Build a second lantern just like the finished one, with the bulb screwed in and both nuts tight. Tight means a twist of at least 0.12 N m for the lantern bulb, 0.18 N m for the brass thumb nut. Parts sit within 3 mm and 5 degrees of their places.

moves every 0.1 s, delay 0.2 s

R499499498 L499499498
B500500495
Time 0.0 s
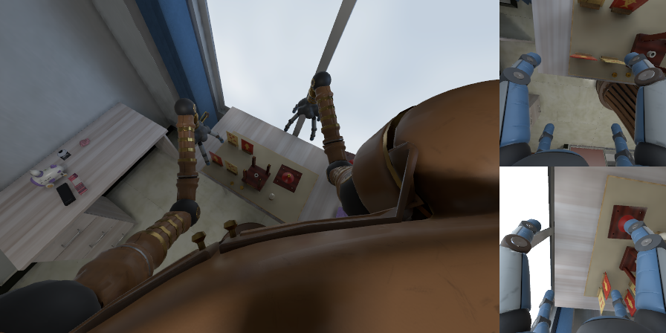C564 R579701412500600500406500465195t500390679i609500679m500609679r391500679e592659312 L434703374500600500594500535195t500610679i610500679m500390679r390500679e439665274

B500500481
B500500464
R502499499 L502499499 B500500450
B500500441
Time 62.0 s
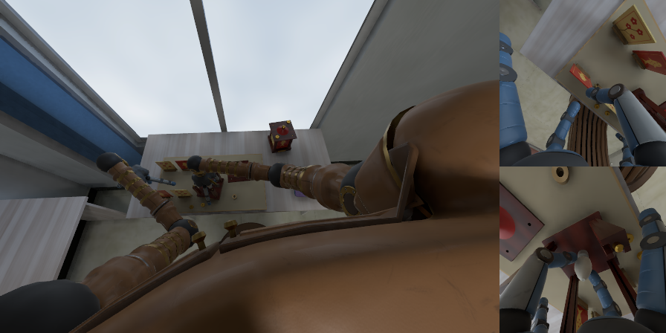C564 R434757339500600500401500484036t500472679i633500668m500527678r368500669e534665314 L360724323500600500496500600024t500522679i645500658m500479679r355500658e439673257

R502499499500501500500t500505500m500496501
R502498499r497500497
R501498499500502500500t500501500m500499500
R500499499500504500500t500502498i499500501m500496497r502500502
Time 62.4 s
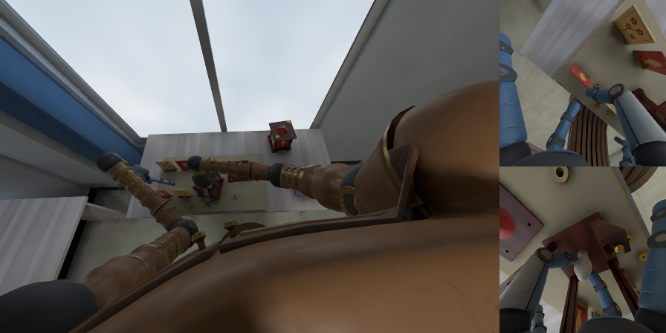C564 R435757339500600500401500484035t500473679i645500659m500528679r355500659e534665314 L360724323500600500496500600024t500522679i645500658m500479679r355500658e439673257

R501500499500511500500t500506496i493500506m500491495r506500505e498500500
R501500499500519501500t500508496m500489494r508500506
R501499499500523501500i492500506m500491495r508500506
R501499499500524500500i492500506m499491496r508500506
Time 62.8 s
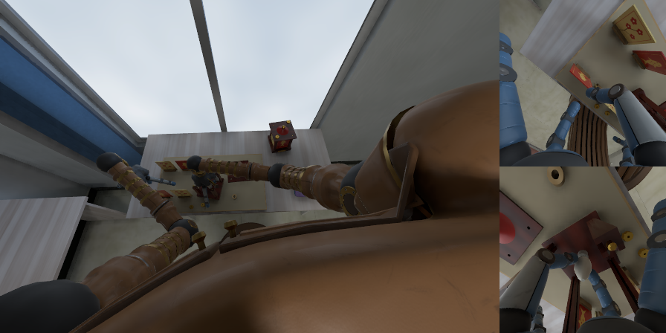C564 R435757339500600500400500497030t500475678i642500661m500524678r358500660e534666312 L360724323500600500496500600024t500522679i645500658m500479679r355500658e439673257

R501499499500524500500i492500506m500491496r508500505
R500499499500522500500i492500505r508500505
R500499499500518500500i492500505r508500505
R501500499501513500500i492500505r508500505
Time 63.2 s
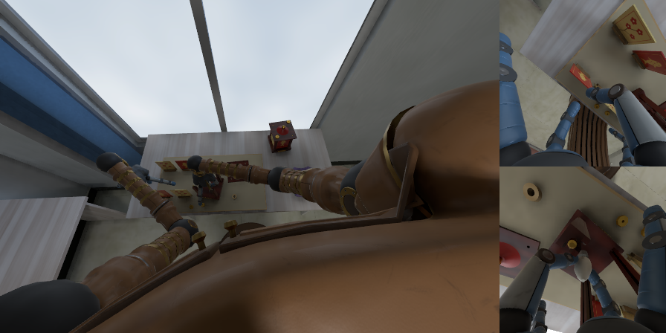C564 R435757339500600500406500533030t500475678i633500668m500524678r368500667e533667308 L360724323500600500496500600024t500522679i645500658m500479679r355500658e439673257

R501500499501507501500i492500505r507500504
Ri492500504r508500504
R501499499500500500500i495500502r507500504
hold
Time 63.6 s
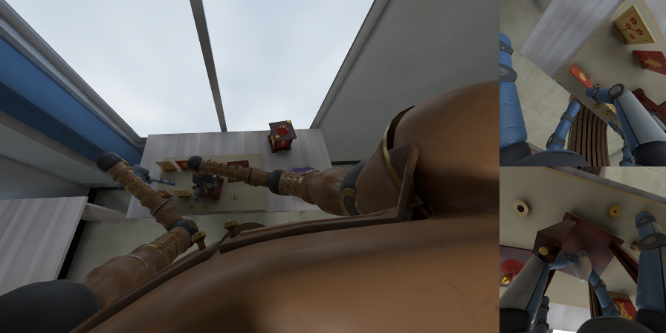C564 R435757339499600500412499548029t500475678i625500673m500524678r376500672e533668307 L360724323500600500496500600024t500522679i645500658m500479679r355500658e439673257

Rt500505498i498500501m500493497
Rt500502499i500500501m500498499r499500499
R500500499500497500500t500499500i501500500m500501500r497500498
R500500499500488500500t500499500m500501500e499495509
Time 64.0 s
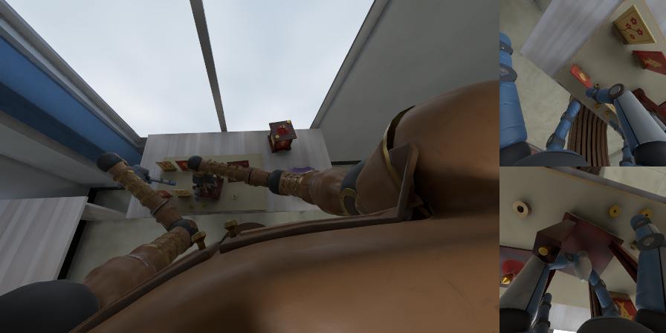C564 R435757339500600500412500548030t500475678i619500675m500524678r382500676e533668307 L360724323500600500496500600024t500522679i645500658m500479679r355500658e439673257

R501499500500479500500t500499500m500502500
R501499500500472500500
R501499500500468500500
R502498500500470500500t500500499
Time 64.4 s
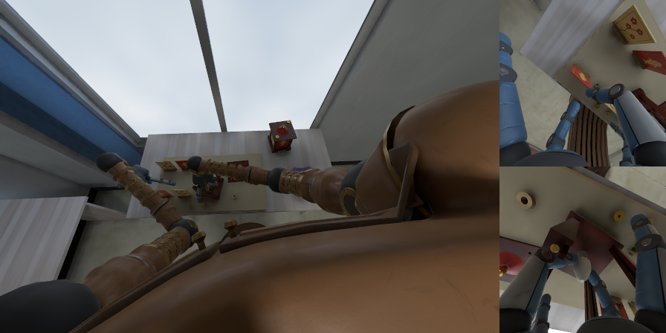C564 R435757339500600500405500532033t500473679i620500676m500525678r379500674e533667309 L360724324500600500496500600024t500522679i645500658m500479679r355500658e439673257

R501498500500475500500
R501499500500486500500
hold
Ri505500497r495500498
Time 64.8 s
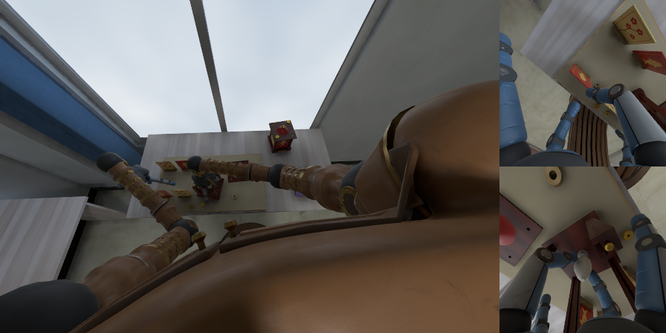C564 R434757339500600500401500488034t500472678i620500676m499526678r379500674e534665313 L360724323500600500496500600024t500522679i645500658m500479679r355500658e439673257

R501499499500500501500t500499501i515500491m500501501r487500493
Ri516500490m500502501r485500491e500497505
R501499499500500500500i515500489r485500490
Ri512500491r488500491
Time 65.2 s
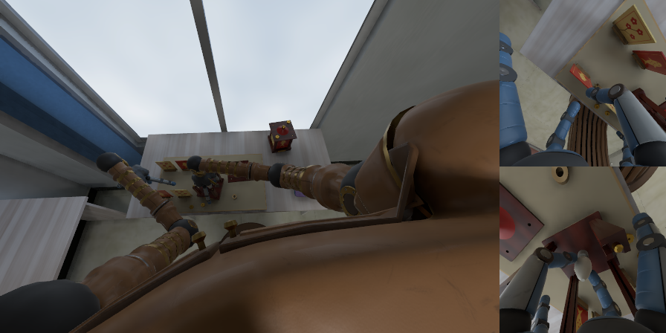C564 R434757339499600500401499484036t500472678i629500671m499527678r371500670e534665314 L360724323500600500496500600024t500522679i645500658m500479679r355500658e439673257

Rt500503500i511500491m501497500r489500492
R502499499t500505500i507500494m501495500
R502499498500501500500t500505500
R502500498500502500500t500502498i501500499m500497498r500499500
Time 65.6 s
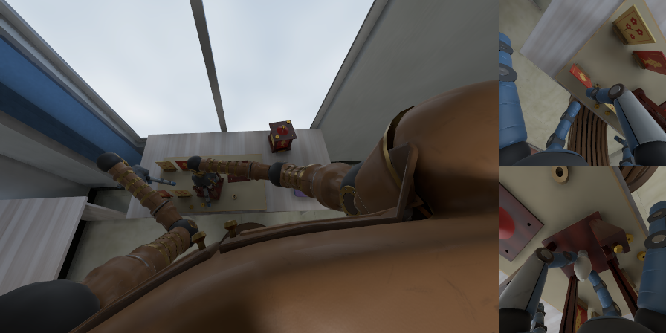C564 R434757339500600500401500484036t500472679i644500660m500528679r358500661e534665315 L360724323500600500496500600024t500522679i645500658m500479679r355500658e439673257

R501500499500503500500t500505496i499500500m500493495r506500505
R501500499500509500500t500507496i495500504m500489494r508500506
R501499499500516500500i493500506m500490495r508500506
R502499499500519500500i494500505r508500506
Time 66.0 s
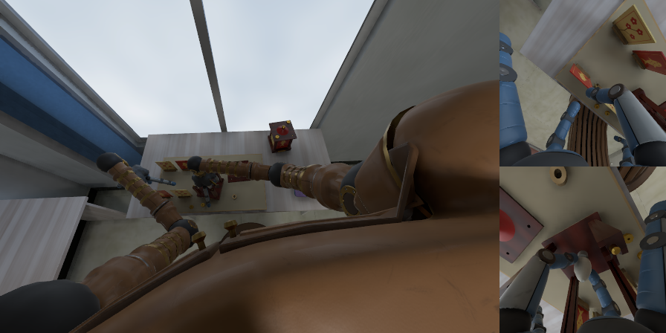C564 R435757338500600500401500488030t500475678i640500663m500525678r357500660e534665314 L360724323500600500496500600024t500522679i645500658m500479679r355500658e439673257

R502499499500521501500i496500503r508500506
R501499499500521501500i496500503r508500505
R501499498500521500500i497500502r508500505
R501499499500521500500r508500505
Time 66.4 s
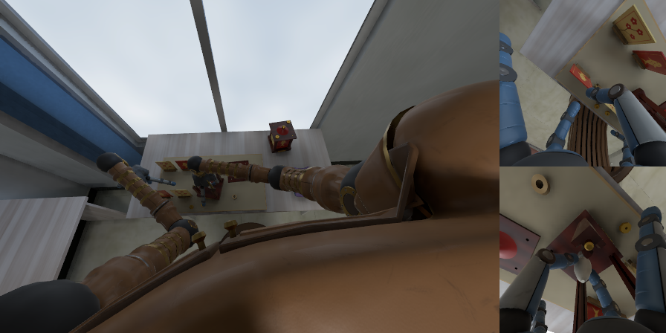C564 R435757338499600500402499519030t500475678i632500669m500524678r367500668e534667310 L360724323500600500496500600024t500522679i645500658m500479679r355500658e439673257

R501499500500520500500r508500505
R501499499500512500500r509500505
R501499499501504500500
Ri499500501r506500503
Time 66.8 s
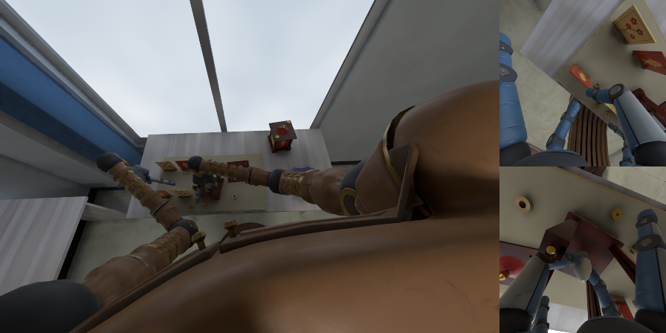C564 R435757338500600500411500545030t500475678i629500671m500524678r375500673e533668307 L360724323500600500496500600024t500522679i645500658m500479679r355500658e439673257

hold
Rt500505498m500493497r502500501
Rt500502499i500500499m500497499r499500499
R501499499500499500500t500499500m500501500r498500499
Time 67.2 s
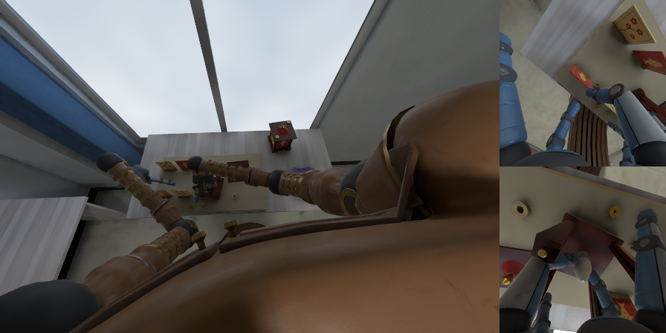C564 R435757338500600500412500548030t500475678i629500671m500524678r383500677e533668307 L360724323500600500496500600024t500522679i645500658m500479679r355500658e439673257

R501499499500498500500t500499500m500501500
R501500499500496500500t500498500m500502500
R501499500500487500500t500498500m500502500
R501499500500477500500t500498500i506500497
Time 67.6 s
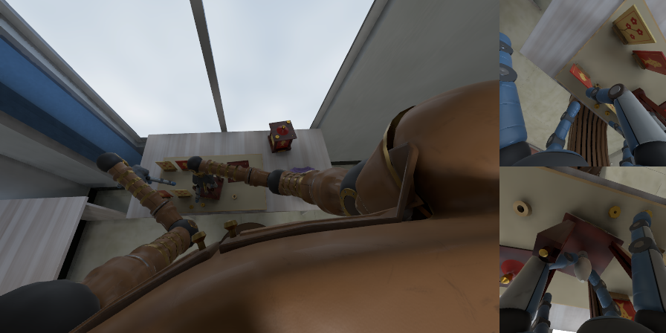C564 R435757338500600500412500547033t500474679i624500674m500526678r382500676e533668307 L360724323500600500496500600024t500522679i645500658m500479679r355500658e439673257

R501499500500471501500t500498500m500502500r491500495e502494514
R502499500500468500500t500498500i512500492m500502500r483500490
R502498501500472500500i516500488r483500490
R502499499499478500500i515500489r484500489
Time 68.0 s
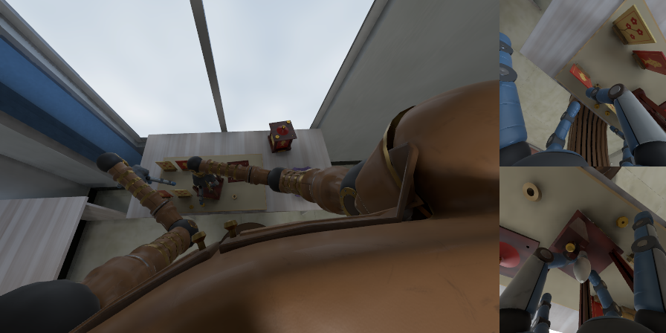C564 R434757338499600500402499518037t500472679i626500673m500528678r380500675e534667310 L360724324500600500496500600024t500522679i645500658m500479679r355500658e439673257

R502499499500488500500i510500492m500501500r488500491
R501499499500496500500i505500496r491500493
Ri504500496
Rr498500498
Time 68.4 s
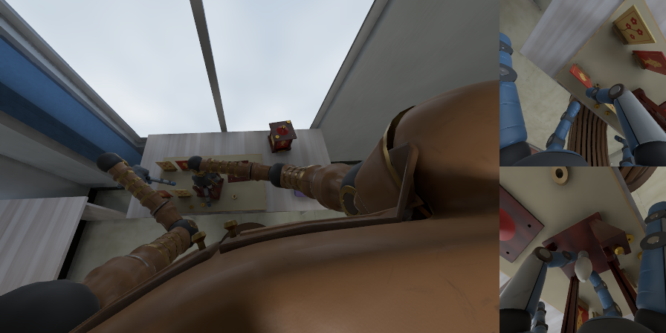C564 R435757338500600500401500484040t500470679i643500660m500529678r358500661e534665314 L360724323500600500496500600024t500522679i645500658m500479679r355500658e439673257

Rt500502500m500498500
R501499499500501500500t500504500m500496500
R501499499500502500500t500504500
Rt500504500m500496500
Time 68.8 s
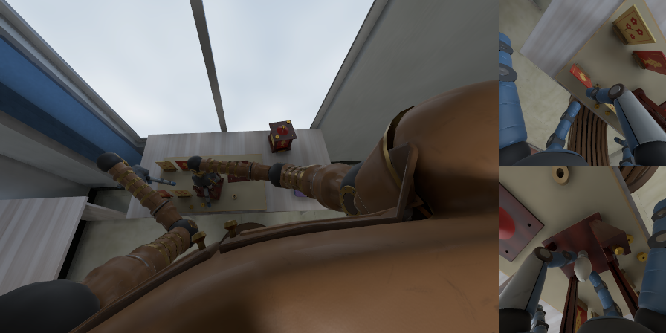C564 R435757339500600500401500484040t500470679i645500658m500530678r356500660e534665314 L360724323500600500496500600024t500522679i645500658m500479679r355500658e439673257

R502500499500503500500t500504500m500496500
R502500498500509500500t500502499i499500501m500497499r498500498
R501499498500515500500t500504497i495500505m500493496r501500500
R501499499500519501500t500507496i492500506m500489494r505500504
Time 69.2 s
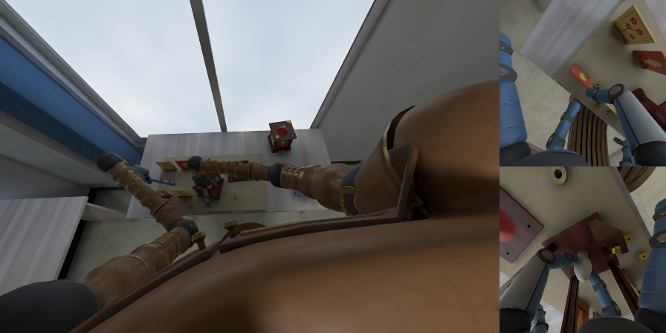C564 R435757338500600500401500487032t500475679i646500657m500526679r357500660e534665314 L360724323500600500496500600024t500522679i645500658m500479679r355500658e439673257

R501500500500521500500i492500506r508500506
R501500500500522500500i492500506r507500505
R501499499501521500500i492500506m498490495r504500503
R501499499501521500500i492500505r501500501
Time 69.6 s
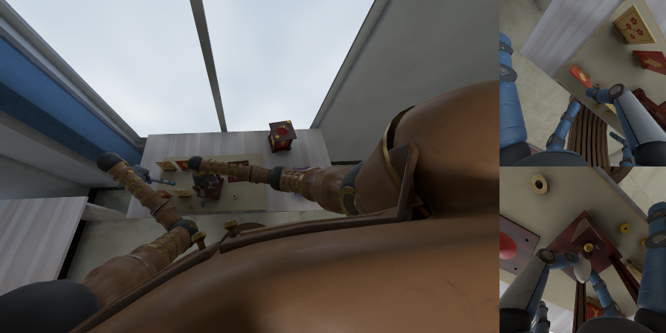C564 R435757338500600499401500514029t500476678i638500664m501525678r365500667e534667310 L360724323500600500496500600024t500522679i645500658m500479679r355500658e439673257

R500499499500520500500i492500505e498501499
R501499499500512501500i492500505
Ri492500505
Ri491500505r501500500
